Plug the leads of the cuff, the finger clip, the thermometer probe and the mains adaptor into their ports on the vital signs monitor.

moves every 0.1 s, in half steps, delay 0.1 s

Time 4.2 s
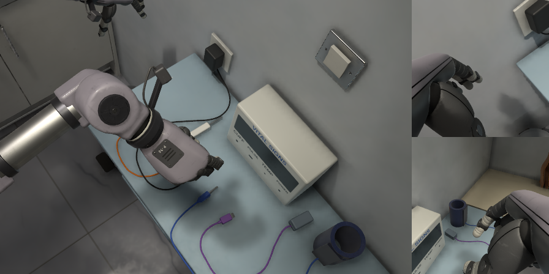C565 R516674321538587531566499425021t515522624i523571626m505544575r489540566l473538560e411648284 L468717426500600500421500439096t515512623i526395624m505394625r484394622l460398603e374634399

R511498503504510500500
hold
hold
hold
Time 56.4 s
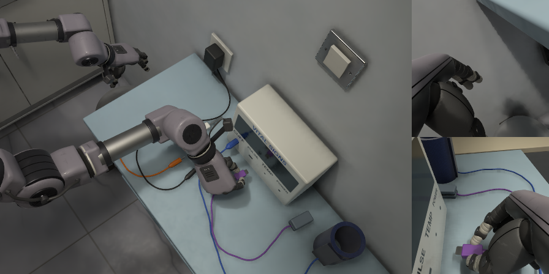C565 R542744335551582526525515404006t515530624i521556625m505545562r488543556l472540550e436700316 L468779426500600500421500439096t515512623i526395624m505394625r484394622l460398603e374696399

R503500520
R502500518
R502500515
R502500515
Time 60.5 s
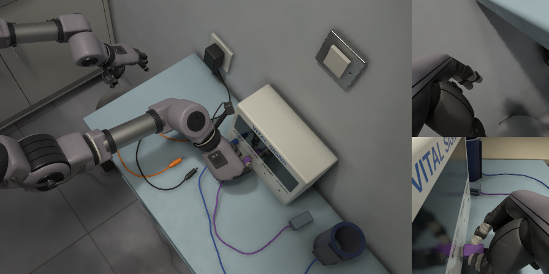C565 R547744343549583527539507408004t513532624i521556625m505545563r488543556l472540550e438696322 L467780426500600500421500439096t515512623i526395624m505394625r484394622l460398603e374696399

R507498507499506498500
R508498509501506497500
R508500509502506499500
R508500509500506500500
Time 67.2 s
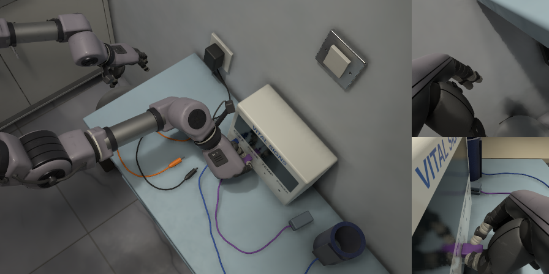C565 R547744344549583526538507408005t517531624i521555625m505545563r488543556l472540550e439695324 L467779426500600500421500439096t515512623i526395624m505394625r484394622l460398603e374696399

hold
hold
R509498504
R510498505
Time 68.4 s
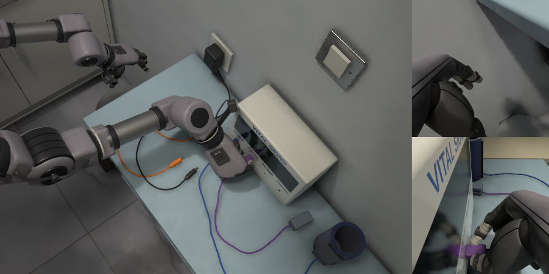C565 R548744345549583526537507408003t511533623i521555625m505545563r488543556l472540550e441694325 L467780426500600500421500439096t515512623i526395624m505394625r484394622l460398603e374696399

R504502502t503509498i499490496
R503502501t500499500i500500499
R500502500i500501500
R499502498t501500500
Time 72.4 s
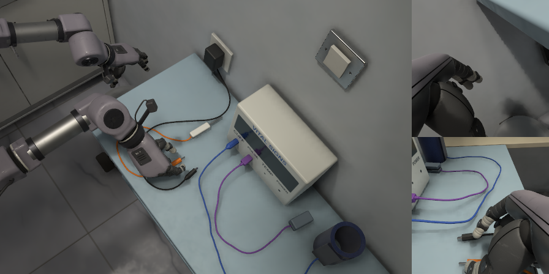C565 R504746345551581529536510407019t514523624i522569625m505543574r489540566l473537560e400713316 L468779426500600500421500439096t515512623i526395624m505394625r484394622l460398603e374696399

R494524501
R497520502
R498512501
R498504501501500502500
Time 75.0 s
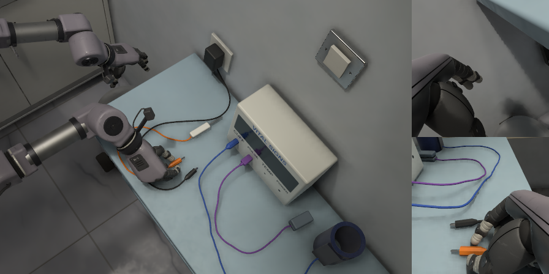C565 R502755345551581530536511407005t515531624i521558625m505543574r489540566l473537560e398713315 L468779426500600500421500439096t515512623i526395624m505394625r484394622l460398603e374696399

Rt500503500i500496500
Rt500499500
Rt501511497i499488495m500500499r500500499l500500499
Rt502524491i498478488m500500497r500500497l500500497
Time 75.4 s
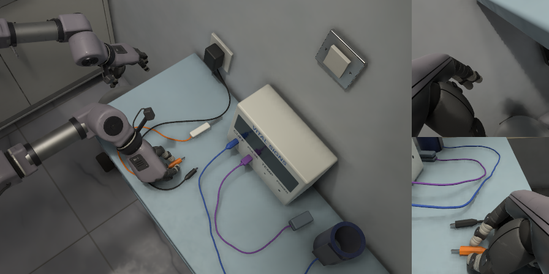C565 R502754345551581530536511407003t515532624i521555626m505543574r489540566l473537559e398713315 L468779426500600500421500439096t515512623i526395624m505394625r484394622l460398603e374696399

Rt504533485i498471482
Rt505533484m500500497r500500497l500500497
Rt508535483i498473483m500500497r500500497l500500498
Rt510533484m500500497l500500498
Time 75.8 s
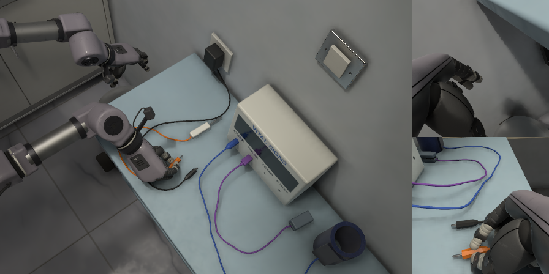C565 R503754345551581530536511407000t511536623i521550623m505543570r489540562l473537556e398713315 L468779426500600500421500439096t515512623i526395624m505394625r484394622l460398603e374696399

Rt511533484i498473483m500500497r500500497l500500498
Rm500500497l500501498
Rt511533483m500500497r500501497l500501498
hold
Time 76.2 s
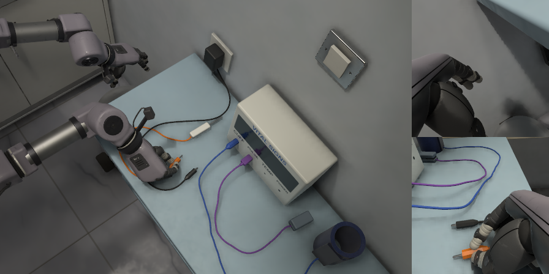C565 R503754345551581530536511407000t511537623i521550623m505543566r488540558l473538553e398713315 L468779426500600500421500439096t515512623i526395624m505394625r484394622l460398603e374696399

Ri498472482m500501498r500501498l500501498
hold
hold
Rm500501499r500502499l500501499
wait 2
Rt507518493i499485492r500499500
Rt500501500i500499500
Rt500499500i500501500
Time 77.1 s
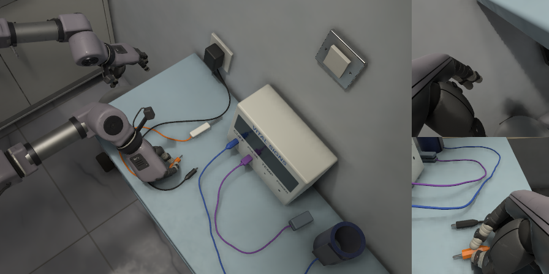C565 R503754345551581530536511407000t511536623i521550624m505545563r488543556l472540551e398713315 L468779426500600500421500439096t515512623i526395624m505394625r484394622l460398603e374696399

hold
Rt501501499i500501499
Rt501500500i500501500
Rt501496500i501505500m500499501r500500501l500499501
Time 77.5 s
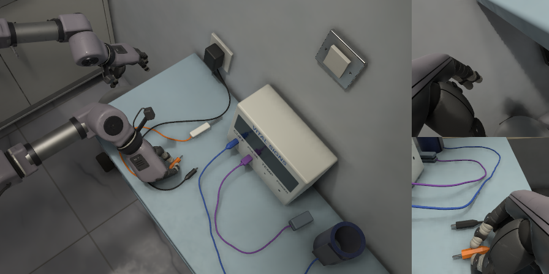C565 R503754345551581530536511407000t511534623i521553624m505545563r488542556l472540551e398713315 L468779426500600500421500439096t515512623i526395624m505394625r484394622l460398603e374696399

Rt502492500i501512501m500499505r500499505l500499504
Rt504489501i502517501m500500506r500499505l500499505
Rt503490501i501512501m500500506r500499505l500499505
Rt502496501i500504501m500500506r500499505l500499504
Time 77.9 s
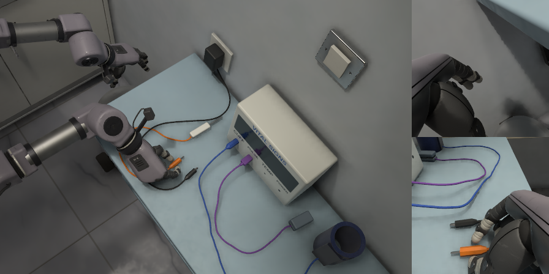C565 R502755345551581530536511407013t513527623i522564625m505544567r488541560l473539554e398713315 L468779426500600500421500439096t515512623i526395624m505394625r484394622l460398603e374696399

Rt501501501m500499505r500499505l500499504
hold
Rt500502500i500499500
hold
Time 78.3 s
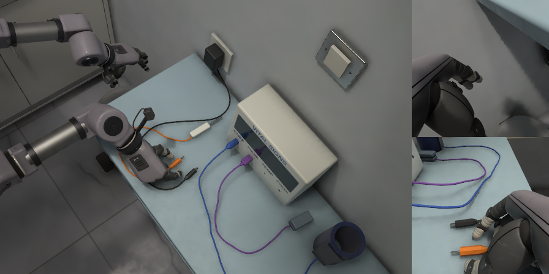C565 R502755345551581530536511407017t515524625i522569626m505543574r489540566l473538559e398713315 L468779426500600500421500439096t515512623i526395624m505394625r484394622l460398603e374696399

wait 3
R500500500500496500500
R502502499500492500500
R501502497501488502500
R499502498499486503500
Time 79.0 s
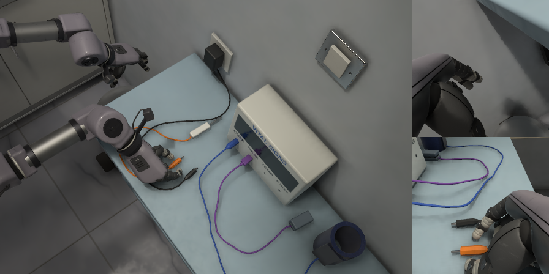C565 R503755345550581532539511409016t515525624i522568625m505543574r489540566l473538559e398713314 L468779426500600500421500439096t515512623i526395624m505394625r484394622l460398603e374696399

R500502500499488503500
R501504502501490502500
hold
R500504500
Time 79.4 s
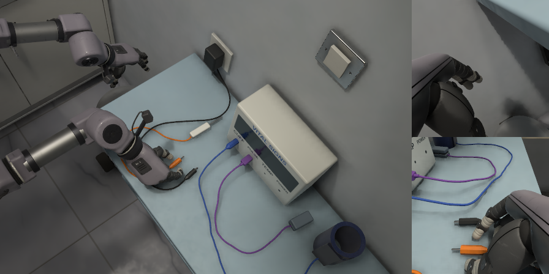C565 R503755345546581536547512413016t515525624i522567625m505543574r489540566l473538559e397714311 L468779426500600500421500439096t515512623i526395624m505394625r484394622l460398603e374696399

hold
Ri500501501
Rt500502500i500500501
Rt500505500i500496500
Ri500495500
Rt500505500i500494500
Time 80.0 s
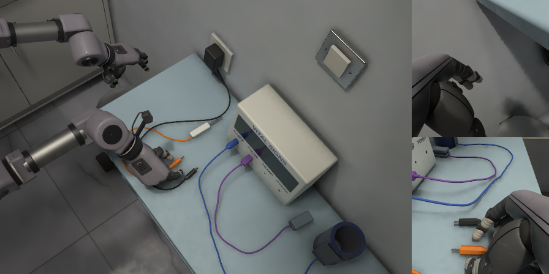C565 R503755345546581536547512413014t515527624i522567626m505543574r489540566l473538559e397714311 L468779426500600500421500439096t515512623i526395624m505394625r484394622l460398603e374696399

R498504501t500504500i500494500
Rt500504500i500493500
Rt500504500i500493499
Rt499505500i499493499
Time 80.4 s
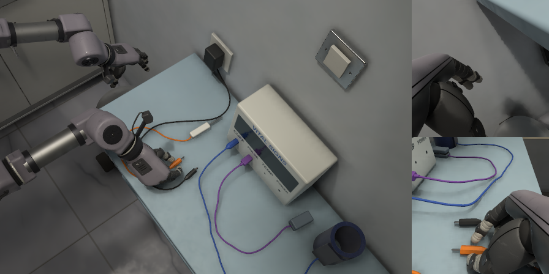C565 R503755345546581536547512413005t515532624i522561626m505543574r489540566l473538559e397714311 L468779426500600500421500439096t515512623i526395624m505394625r484394622l460398603e374696399

Ri499493500
Rt500504498i500494498
Rt500509496i499489495m500500497r500500497l500500498
Rt501515494i499486492
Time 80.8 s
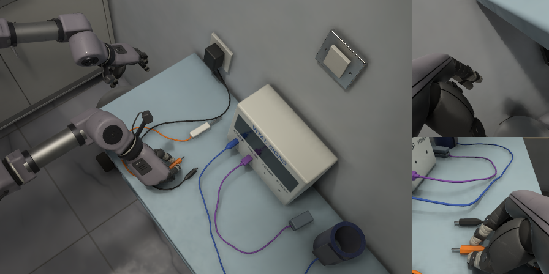C565 R503755345546581536547512413001t515534625i521556627m505543574r489540566l473538559e397714311 L468779426500600500421500439096t515512623i526395624m505394625r484394622l460398603e374696399

Rt501515495i499487494m500500497r500500497l500500497
Rm500500497r500500497
Rm500500497l500500498
Rm500500497r500500497l500500498
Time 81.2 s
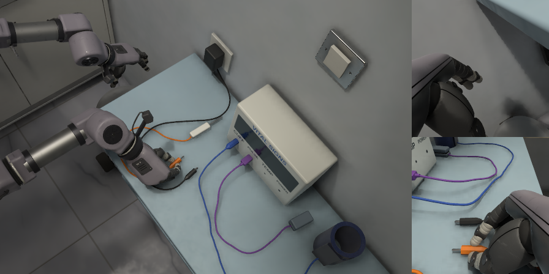C565 R503755345546581536547512413000t515534624i521555625m505543570r489540562l473538556e397714311 L468779426500600500421500439096t515512623i526395624m505394625r484394622l460398603e374696399

hold
Rm500500497r500501497l500501498
hold
Rm500500497r500501498l500501498
hold
Rm500501498r500501499l500501498
hold
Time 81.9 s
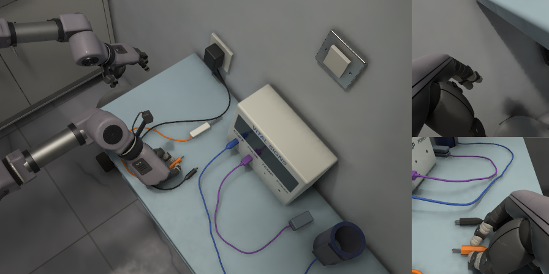C565 R503755345545581536547513413000t515534624i521555625m505543564r488541557l473539553e397714311 L468779426500600500421500439096t515512623i526395624m505394625r484394622l460398603e374696399

Rt502518494i499484493m500501499r500501499l500501499
Rt503524490i498478489
Rt503525490i498477489
R499500498
R498496497
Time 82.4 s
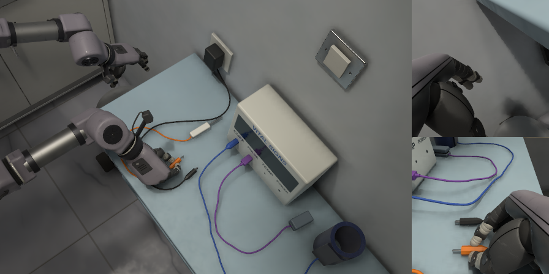C565 R503755345545581536547513413000t514535624i521555625m505545563r488542556l472540551e397714311 L468779426500600500421500439096t515512623i526395624m505394625r484394622l460398603e374696399

R499492498
R500490500t507517494i499484493r500501500
R501492502t507511497i499491496
hold
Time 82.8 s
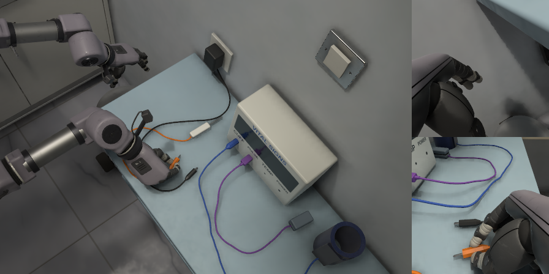C565 R502753345545582536547512413000t511536623i521554625m505545563r488543556l472540551e397714311 L468779426500600500421500439096t515512623i526395624m505394625r484394622l460398603e374696399

Rt506511497
hold
hold
hold
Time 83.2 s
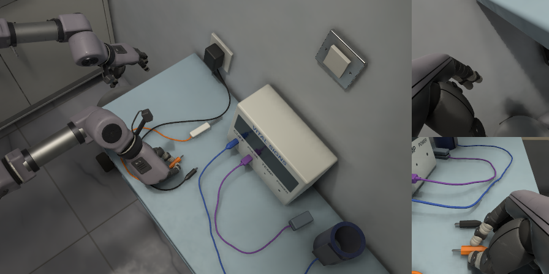C565 R502753345545582536547512413000t515535624i521555625m505545563r488543556l472540551e397714311 L468779426500600500421500439096t515512623i526395624m505394625r484394622l460398603e374696399

R501494497
R502490496
R505488492
R507488489500502500500
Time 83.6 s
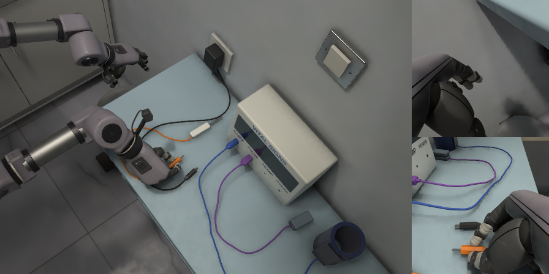C565 R503752345545582536547512413000t515535624i521555625m505545563r488543556l472540551e397714311 L468779426500600500421500439096t515512623i526395624m505394625r484394622l460398603e374696399

R508490483
R512488481
R513488480498502501500
R517488478
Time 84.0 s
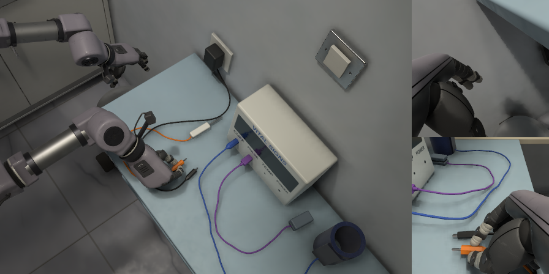C565 R505749341546582536546512412000t515534624i521555625m505545563r488543556l472540551e399714308 L468779426500600500421500439096t515512623i526395624m505394625r484394622l460398603e374696399

R520488476
R523486472500502500500
R525486468
R527490464500502500500
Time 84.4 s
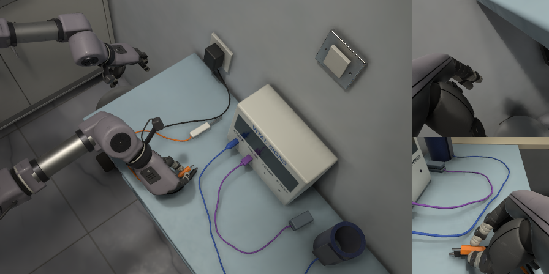C565 R509746336546582534545512411000t515534624i521555625m505545563r488543556l472540551e404713304 L468779426500600500421500439096t515512623i526395624m505394625r484394622l460398603e374696399

R532492464
R534494467498502501500
R533494470
R534492472500502500500
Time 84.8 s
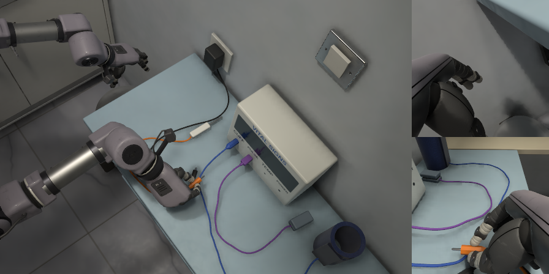C565 R516745328546582533544512411000t515534624i521555625m505545563r488543556l472540551e410712298 L468779426500600500421500439096t515512623i526395624m505394625r484394622l460398603e374696399

R535494474500504500500
R535496476
R534498483
R534498486498502501500
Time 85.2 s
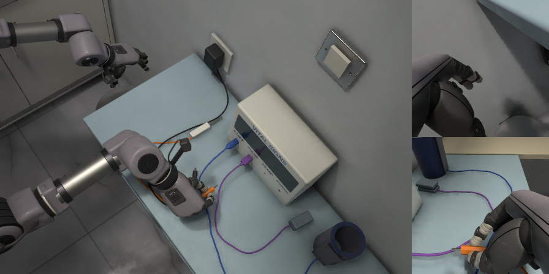C565 R524743322546582533542512410000t515534624i521555625m505545563r488543556l472540551e417710294 L468779426500600500421500439096t515512623i526395624m505394625r484394622l460398603e374696399

R534498491
R536496494500502500500
R534498498500502500500
R531500500500502500500
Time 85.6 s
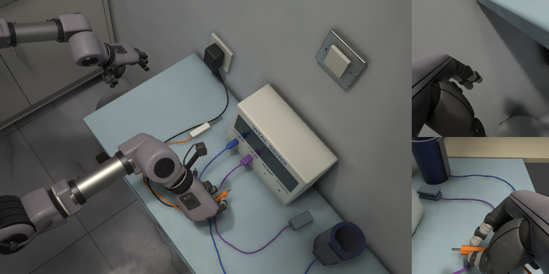C565 R531743320546583532541512409000t515534624i521555625m505545563r488543556l472540551e424707295 L468779426500600500421500439096t515512623i526395624m505394625r484394622l460398603e374696399

R529500505500502500500
R530500510500502500500
R530500514500502500500
R527500514
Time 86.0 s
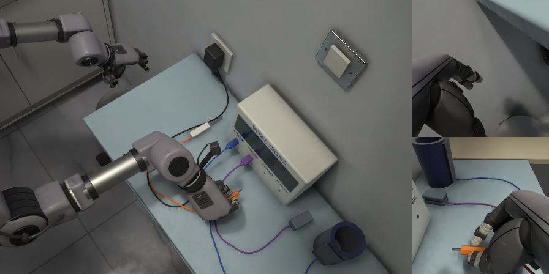C565 R538743321547583531540512409000t515534624i521555625m505545563r488543556l472540551e430705299 L468779426500600500421500439096t515512623i526395624m505394625r484394622l460398603e374696399

R524500516498502501500
R522500517
R523500519500502500500
R520502518
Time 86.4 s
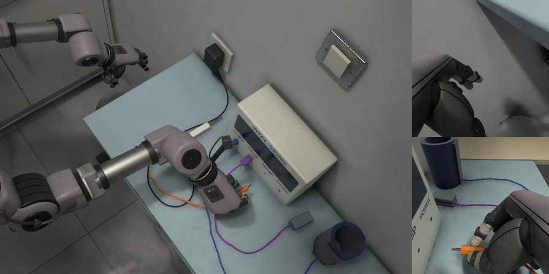C565 R544743324547583530538512408000t515534624i521555625m505545563r488543556l472540551e435702305 L468779426500600500421500439096t515512623i526395624m505394625r484394622l460398603e374696399

R519502516499502498500
R519502516
R517502516
R513500513
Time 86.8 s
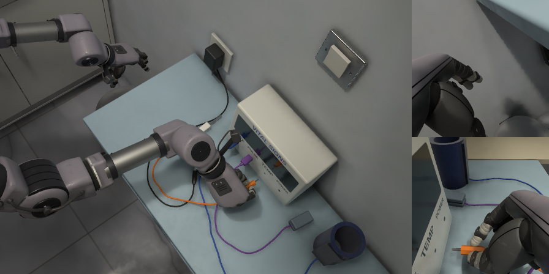C565 R549744328547583529537511408000t515535624i521555625m505545563r488543556l472540551e439698311 L468779426500600500421500439096t515512623i526395624m505394625r484394622l460398603e374696399

R507500507
hold
hold
R501498502501500502500
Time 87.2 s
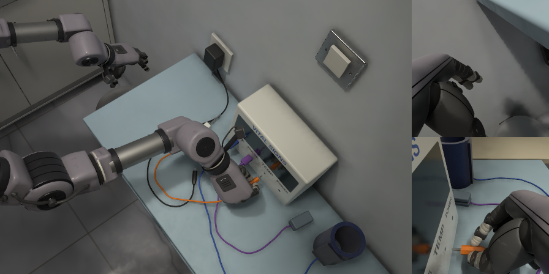C565 R550744330547583529537511408000t515535624i521555625m505545563r488543556l472540551e441697313 L468779426500600500421500439096t515512623i526395624m505394625r484394622l460398603e374696399

R504498502499500503500
R507498503
R505498504498498501500
R504498502498498504500
